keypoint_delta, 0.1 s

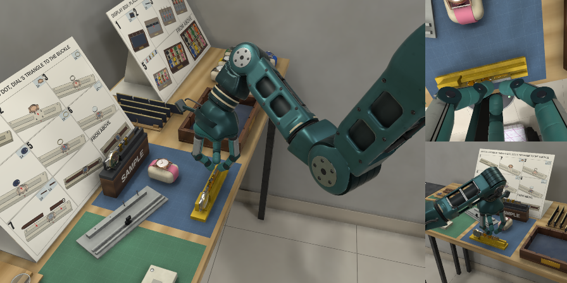R 10 594 665, 0 100 0, 89 0 45, 9, tips 0 -12 153, 12 7 152, -11 7 152. Base. Camera 665, 0 63 78, 100 0 0

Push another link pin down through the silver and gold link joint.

R509504522509500501491500499t500505500i496498500m504497500
